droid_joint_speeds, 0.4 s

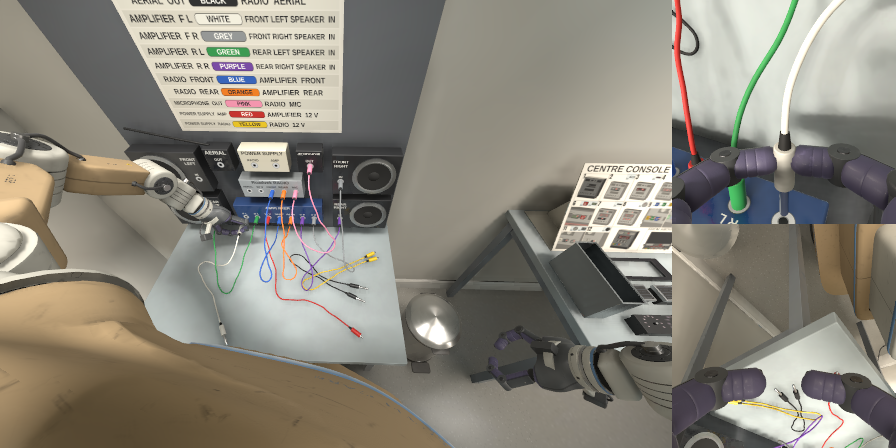R joints 73 59 -99 121 -47 -12 -22, 315 -217 171, 12 42 -90, -96 27 0, 20, tips 0 -19 130, 0 18 131. L joints 70 73 -115 73 -26 20 39, 370 522 99, 31 -27 -91, -43 81 -39, 6, tips 0 12 129, 0 -11 130. Torso joints 589. Base. Head 26 50. Camera 86 35 714, 57 28 -77, 43 -90 0

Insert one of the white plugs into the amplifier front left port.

[0.00, 0.00, 0.00, 0.00, 0.00, 0.00, 0.00, 0.84, 0.000, 0.000, 0.000, 0.000, 0.000, 0.000, -0.01, -0.02, 0.00, -0.04, 0.01, 0.02, 0.00, 1.00, 0.000, 0.016, 0.014, 0.000, -0.023, 0.022, 0.000, 0.000, 0.000, 0.000, 0.00, 0.00]
